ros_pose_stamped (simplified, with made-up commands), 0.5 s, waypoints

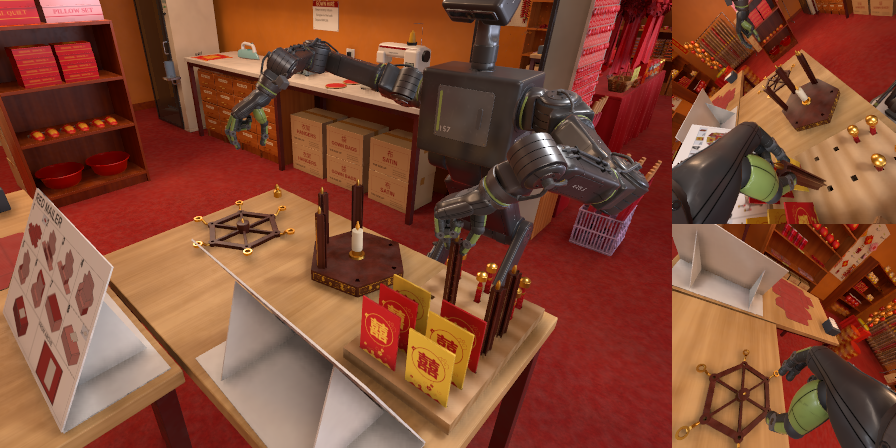R 522 -399 244, 1 1 -100, 86 -51 0, 52, tips 15 13 124, 24 81 126, 6 80 125, -10 40 66, -21 39 59. L 544 244 203, -1 0 -100, -7 100 0, 5, tips 15 -32 124, 16 -60 126, 7 -44 69, -9 -40 61, -21 -40 55. Base. Camera 1169 531 626, -63 -59 -50, -68 73 0
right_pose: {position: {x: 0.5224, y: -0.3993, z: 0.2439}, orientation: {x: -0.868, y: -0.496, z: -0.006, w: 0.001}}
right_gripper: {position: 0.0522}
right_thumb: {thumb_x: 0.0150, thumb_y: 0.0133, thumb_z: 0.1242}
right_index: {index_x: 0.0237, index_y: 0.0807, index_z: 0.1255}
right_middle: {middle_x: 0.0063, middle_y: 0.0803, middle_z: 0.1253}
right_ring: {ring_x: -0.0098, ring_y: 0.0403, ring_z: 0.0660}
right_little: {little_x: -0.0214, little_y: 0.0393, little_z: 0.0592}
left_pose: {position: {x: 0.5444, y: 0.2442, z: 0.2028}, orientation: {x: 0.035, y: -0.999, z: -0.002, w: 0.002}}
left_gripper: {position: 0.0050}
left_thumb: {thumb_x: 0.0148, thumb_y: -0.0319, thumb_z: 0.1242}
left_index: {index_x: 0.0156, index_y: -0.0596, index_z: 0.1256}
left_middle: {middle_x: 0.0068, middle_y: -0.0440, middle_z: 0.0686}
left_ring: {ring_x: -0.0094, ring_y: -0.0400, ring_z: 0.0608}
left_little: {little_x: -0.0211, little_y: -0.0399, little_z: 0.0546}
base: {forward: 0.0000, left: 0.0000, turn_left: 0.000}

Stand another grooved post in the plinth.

right_pose: {position: {x: 0.5227, y: -0.3992, z: 0.2439}, orientation: {x: -0.869, y: -0.494, z: -0.005, w: 0.003}}
right_thumb: {thumb_x: 0.0152, thumb_y: 0.0133, thumb_z: 0.1242}
right_middle: {middle_x: 0.0061, middle_y: 0.0807, middle_z: 0.1252}
right_ring: {ring_x: -0.0099, ring_y: 0.0403, ring_z: 0.0660}
right_little: {little_x: -0.0211, little_y: 0.0391, little_z: 0.0593}
left_pose: {position: {x: 0.5459, y: 0.1854, z: 0.2037}, orientation: {x: 0.316, y: -0.949, z: -0.002, w: 0.002}}
left_gripper: {position: 0.0000}
left_thumb: {thumb_x: 0.0160, thumb_y: -0.0458, thumb_z: 0.1201}
left_index: {index_x: 0.0174, index_y: -0.0467, index_z: 0.1209}
left_middle: {middle_x: 0.0068, middle_y: -0.0441, middle_z: 0.0642}
left_ring: {ring_x: -0.0095, ring_y: -0.0410, ring_z: 0.0573}
left_little: {little_x: -0.0212, little_y: -0.0414, little_z: 0.0515}
base: {forward: -0.0002, left: 0.0003, turn_left: 0.000}
